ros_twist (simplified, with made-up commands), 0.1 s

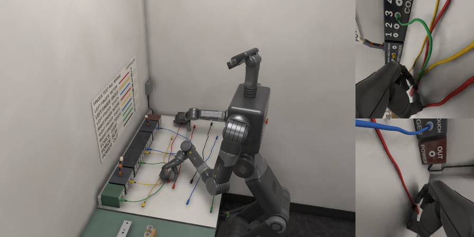R 498 -432 1, 10 -64 -76, 99 13 2, 9, tips 17 30 106, 17 64 108, 6 44 74, -10 40 66, -21 39 60. L 365 175 2, -17 62 -76, -96 -29 -2, 9, tips 17 -30 106, 18 -64 108, 7 -44 74, -10 -40 66, -21 -39 59. Base. Camera -179 1482 1296, 29 -80 -53, -94 -34 -1

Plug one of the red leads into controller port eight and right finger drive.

right_twist: {linear: {x: 0.000, y: 0.000, z: 0.000}, angular: {x: 0.00, y: 0.00, z: 0.00}}
right_gripper: {position: 0.009}
right_thumb: {thumb_x: 0.000, thumb_y: 0.000, thumb_z: 0.000}
right_index: {index_x: 0.000, index_y: 0.000, index_z: 0.000}
right_middle: {middle_x: 0.000, middle_y: 0.000, middle_z: 0.000}
right_ring: {ring_x: 0.000, ring_y: 0.000, ring_z: 0.000}
right_little: {little_x: 0.000, little_y: 0.000, little_z: 0.000}
left_twist: {linear: {x: 0.000, y: 0.000, z: 0.000}, angular: {x: 0.00, y: 0.00, z: 0.00}}
left_gripper: {position: 0.009}
left_thumb: {thumb_x: 0.000, thumb_y: 0.000, thumb_z: 0.000}
left_index: {index_x: 0.000, index_y: 0.000, index_z: 0.000}
left_middle: {middle_x: 0.000, middle_y: 0.000, middle_z: 0.000}
left_ring: {ring_x: 0.000, ring_y: 0.000, ring_z: 0.000}
left_little: {little_x: 0.000, little_y: 0.000, little_z: 0.000}
cmd_vel: {linear: {x: 0.000, y: 0.000}, angular: {z: 0.00}}
